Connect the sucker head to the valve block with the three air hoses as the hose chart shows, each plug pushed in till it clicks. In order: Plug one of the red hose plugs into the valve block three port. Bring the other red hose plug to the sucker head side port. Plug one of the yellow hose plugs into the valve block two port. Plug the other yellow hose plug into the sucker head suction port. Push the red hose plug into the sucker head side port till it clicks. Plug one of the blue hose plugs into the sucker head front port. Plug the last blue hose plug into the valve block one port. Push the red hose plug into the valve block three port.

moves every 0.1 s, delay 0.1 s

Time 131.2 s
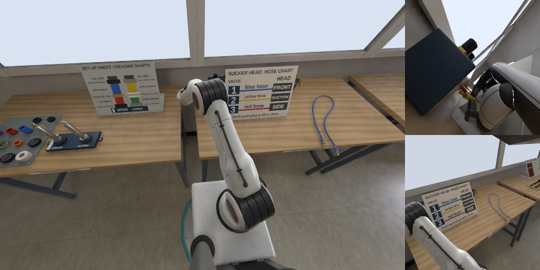C556 R543656437576564510557426536000t524552654i526580655m509564589r486561579l469559572e507574338

R512499501502502497500
R509499501501501498500
R505499500
R503499499501500499500
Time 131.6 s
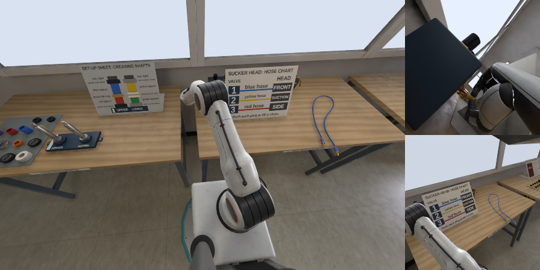C556 R548655438579561509555423533000t524552654i526580655m509564589r486561579l469559572e509577340

R501499499
hold
hold
hold
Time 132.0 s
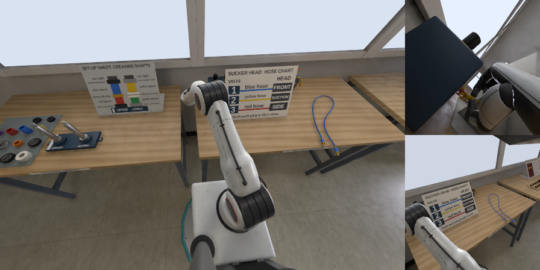C556 R548655438580560509555423532000t524552654i526580655m509564589r486561579l469559572e509577340

hold
R500500499503501501500
R500500500506503503500
R499501500507504503500
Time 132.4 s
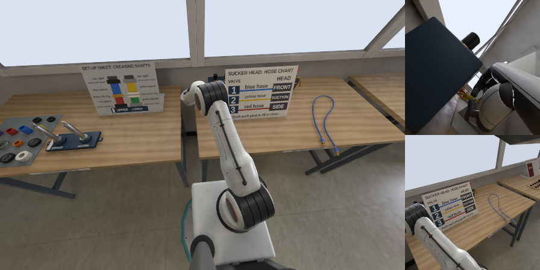C556 R548655438579560510556422529000t524552654i526580655m509564589r486561579l469559572e509578340

R499501501507504503500
R499502501507503503500
R500502501507503503500
R500502501506503503500
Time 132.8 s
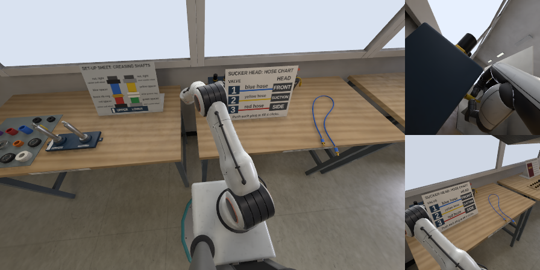C556 R547656439577563513561422518000t524552654i526580655m509564589r486561579l469559572e508580341

R500501502506502503500
R500501501506502503500
R500501501506502503500
R500501502505501504500
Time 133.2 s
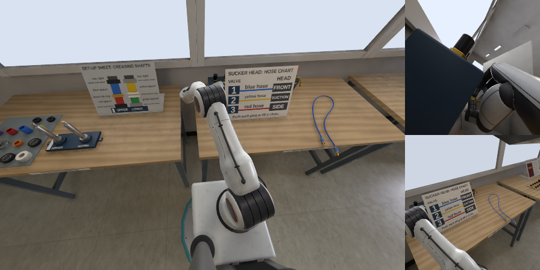C556 R547658440574565516564424508000t524552654i526580655m509564589r486561579l469559572e508582342

R500501502504501503500
hold
R500500501501500501500
hold
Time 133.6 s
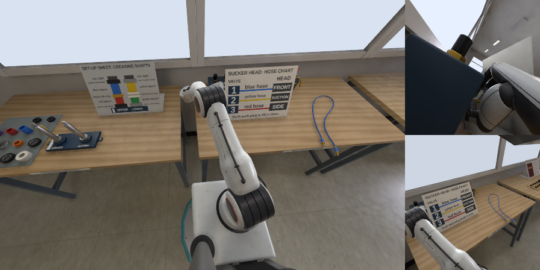C556 R546658441573567518567426504000t524553654i526580655m509564589r486561579l469559572e508583342

R500499500500500500500
hold
hold
Rt503516492i503485492
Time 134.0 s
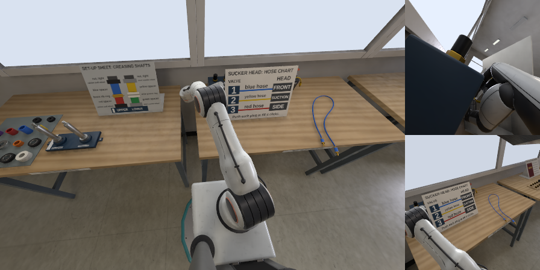C556 R546658441572567518567426503000t524553654i526580656m509564589r486561579l469559572e508583342

hold
hold
hold
hold
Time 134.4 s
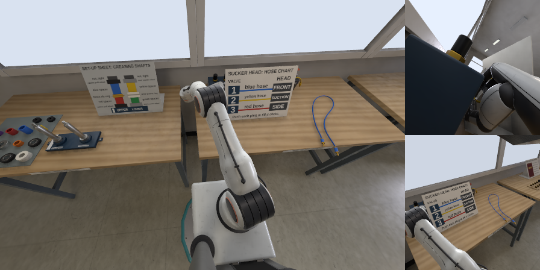C556 R546658441572567518567426503000t524553654i526580656m509564589r486561579l469559572e508583342

hold
hold
hold
hold
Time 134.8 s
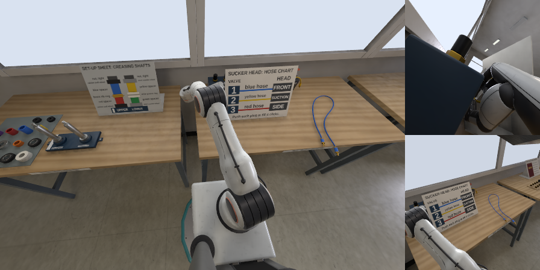C556 R546658441572567518567426503000t524553654i526580656m509564589r486561579l469559572e508583342

hold
hold
hold
hold
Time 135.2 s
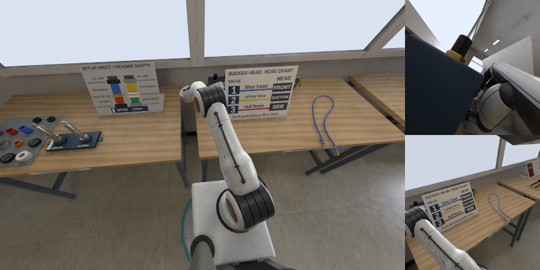C556 R546658441572567518567426503000t524553654i526580656m509564589r486561579l469559572e508583342

hold
hold
hold
hold
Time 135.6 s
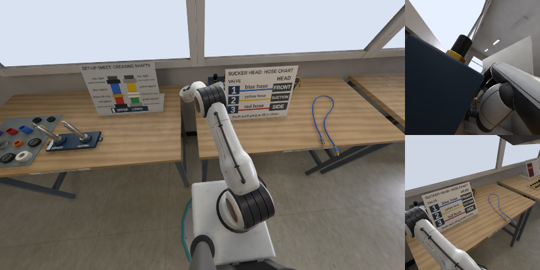C556 R546658441572567518567426503000t524553654i526580656m509564589r486561579l469559572e508583342

hold
hold
hold
hold
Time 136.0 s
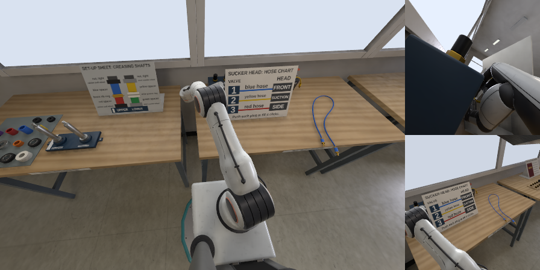C556 R546658441572567518567426503000t524553654i526580656m509564589r486561579l469559572e508583342

hold
hold
hold
hold
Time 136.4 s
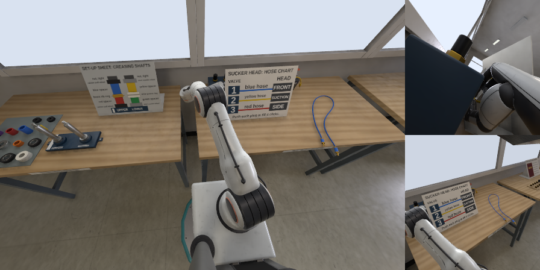C556 R546658441572567518567426503000t524553654i526580656m509564589r486561579l469559572e508583342

hold
hold
hold
hold
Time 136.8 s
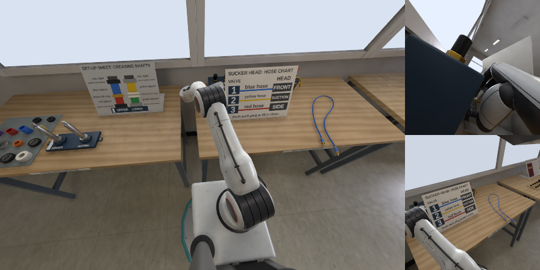C556 R546658441572567518567426503000t524553654i526580656m509564589r486561579l469559572e508583342

hold
hold
hold
hold
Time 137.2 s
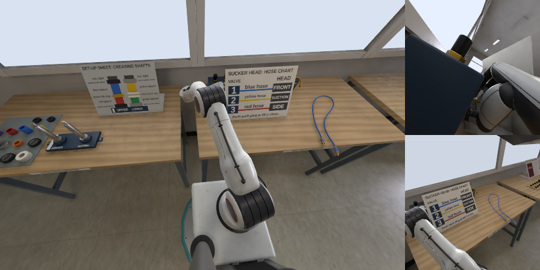C556 R546658441572567518567426503000t524553654i526580656m509564589r486561579l469559572e508583342

hold
hold
hold
hold
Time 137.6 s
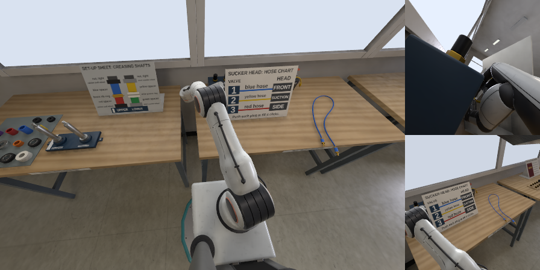C556 R546658441572567518567426503000t524553654i526580656m509564589r486561579l469559572e508583342

hold
hold
hold
hold
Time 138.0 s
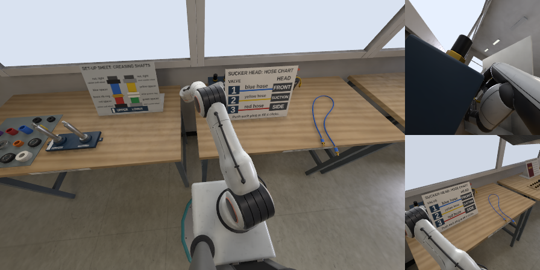C556 R546658441572567518567426503000t524553654i526580656m509564589r486561579l469559572e508583342

hold
hold
hold
hold
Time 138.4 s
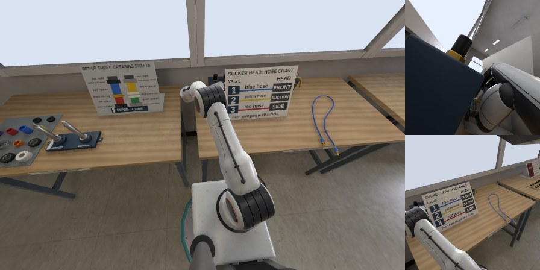C556 R546658441572567518567426503000t524553654i526580656m509564589r486561579l469559572e508583342

hold
hold
hold
hold
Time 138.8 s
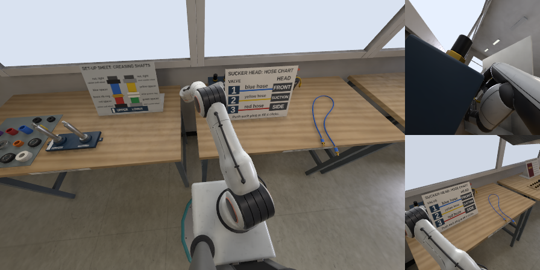C556 R546658441572567518567426503000t524553654i526580656m509564589r486561579l469559572e508583342

hold
hold
hold
hold
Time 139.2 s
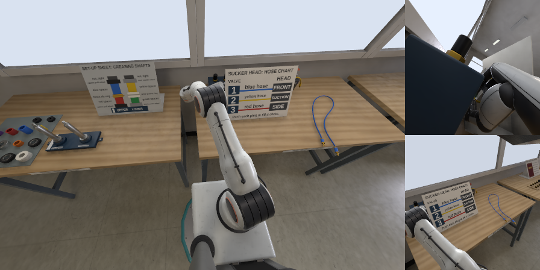C556 R546658441572567518567426503000t524553654i526580656m509564589r486561579l469559572e508583342

hold
hold
hold
hold
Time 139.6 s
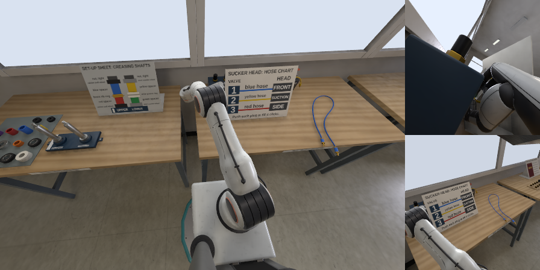C556 R546658441572567518567426503000t524553654i526580656m509564589r486561579l469559572e508583342

hold
hold
hold
hold
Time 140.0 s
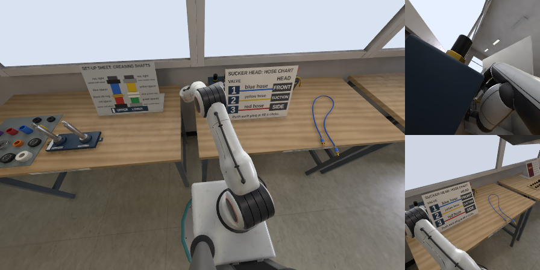C556 R546658441572567518567426503000t524553654i526580656m509564589r486561579l469559572e508583342

hold
hold
hold
hold
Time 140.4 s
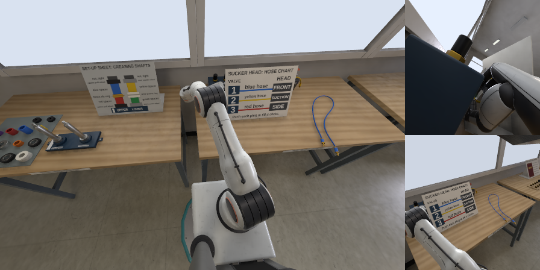C556 R546658441572567518567426503000t524553654i526580656m509564589r486561579l469559572e508583342

hold
hold
hold
R499499503504500501500
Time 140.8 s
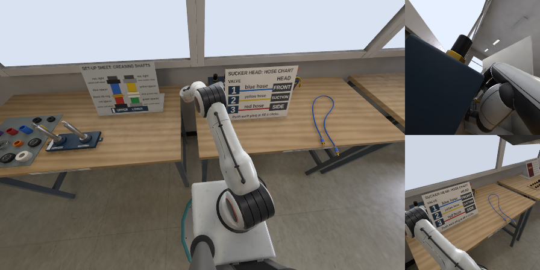C556 R546658441572567518567426503000t524553654i526580656m509564589r486561579l469559572e508583342

R498500506508500503500
R498500508508499502500
R498500508507498501500
R498499510505497501500
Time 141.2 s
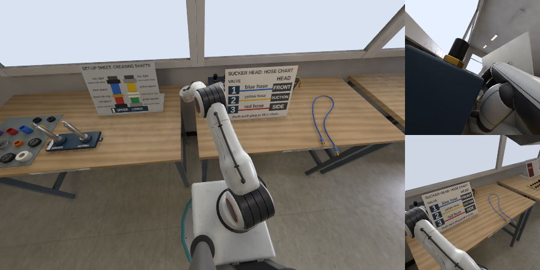C556 R546659443570567525570428496000t523553653i526580656m509564589r486561579l469559572e508583343

R499499511503498500500
R500499510
R500500507
hold
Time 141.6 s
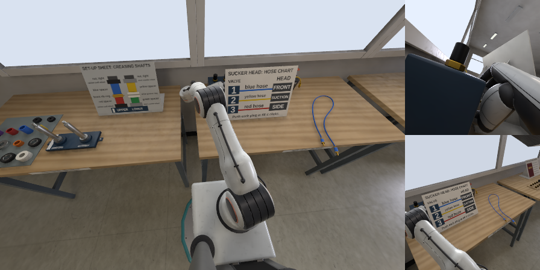C556 R545659445570566529570429494000t521554653i526581656m509564589r486561579l469559572e508584343

hold
hold
R501500501498497499500
R501499498496496498500
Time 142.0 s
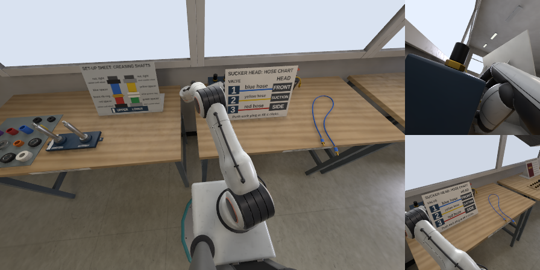C556 R545659445569566529570429494000t521554653i526581656m509564589r486561579l469559572e508584343

R502499495495496498500
R502499494496497499500
R502499494
hold
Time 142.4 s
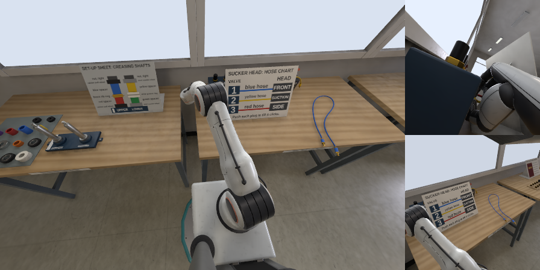C556 R545658444569566529569427502000t524553653i526580656m509564589r486561579l469559572e509580341

hold
hold
R502500497t502513494i503486493m500500502r500500501l500500501
R502500498t501503498i501496497m500498507r500497504l501497503
R502499499500500501500t500492501i499508500m500501510r500499507l502496507
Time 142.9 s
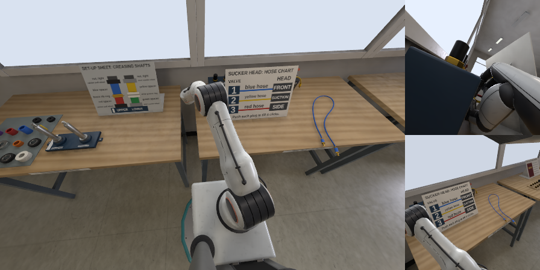C556 R546658444569566529569427502000t525553654i527580656m509564590r486561580l469559573e509580341

R502499499500500502500t499488502i497512501m500499512r500498508l501498506
Rt499488502i497512502m499499510r500499506l500499504
R500499499t500494500i499506500m499500503r500499505l500500502
R497496497498501500500t500499499i500501499m500500502r500499506l501500502
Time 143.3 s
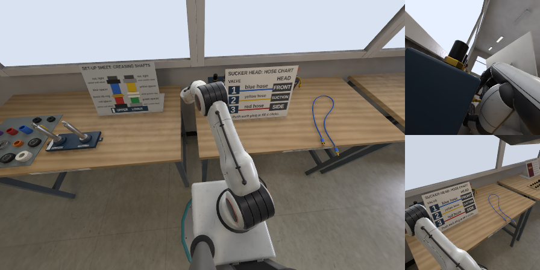C556 R546658444568567529570428502015t524541655i524592657m509562604r486557589l469555580e509579341

R493493495497503500500i500499500r500500507l501500502
R487492494497503500500t500501500r500500507l500500503
R481492493498502501500r500500501
R478492492499503503500r500500498l500500502
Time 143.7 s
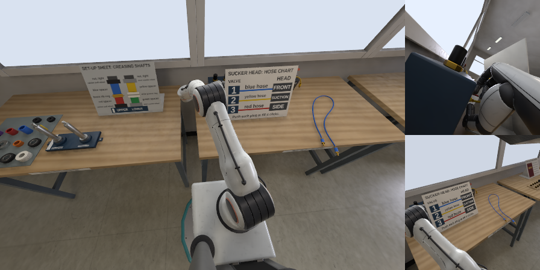C556 R541656442569568524570428503015t524541654i524592657m509562605r486557597l469555583e507580340

R478491491500504505500
R475489488500505508500
R473486484500507510500r500500499
R471483479499509512500
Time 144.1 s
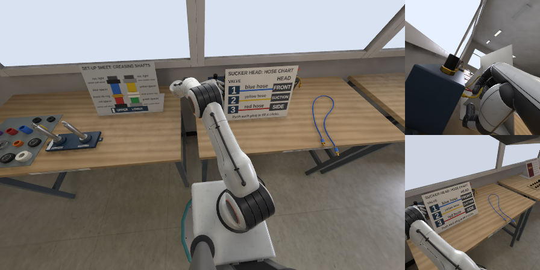C556 R530652437564574519576435498014t524541655i524592657m509562605r486557595l469555585e504578338

R471480475499510514500
R473478471499510515500
R477478470499511514500
R483479470498512514500
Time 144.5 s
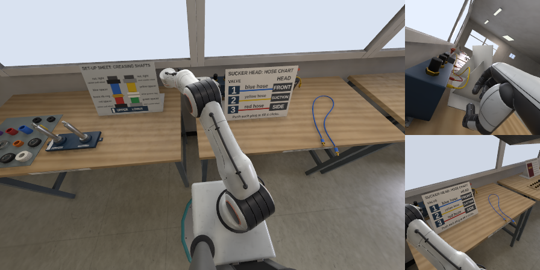C556 R517645426550586511586451487014t524541655i524592657m509562605r486557594l469555585e501572333

R489480471498513515500
R495481472498513515500
R500481472497513514500
R504482474497513514500
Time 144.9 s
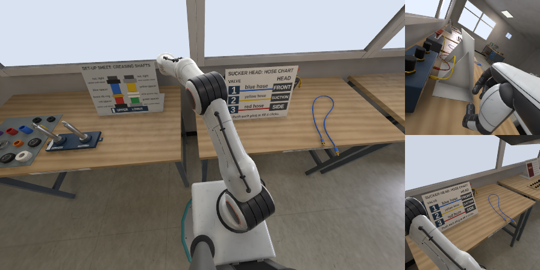C556 R511637413532595502591470471014t524541655i524592657m509562605r486557594l469555585e504563328

R507484476497514513500
R509485476497514513500
R511485476497514513500
R513486477497514513500
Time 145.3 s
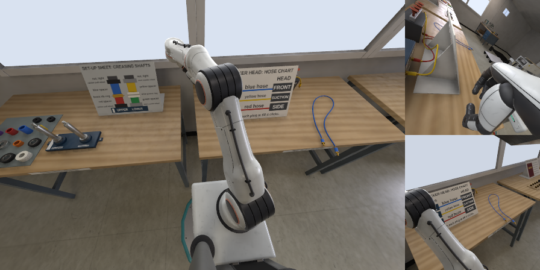C556 R512631403513599495588486454014t524541655i524592657m509562605r486557594l469555585e512554323

R514487478497515513500
R516489480497515512500
R519490482497514512500
R522492483497514512500
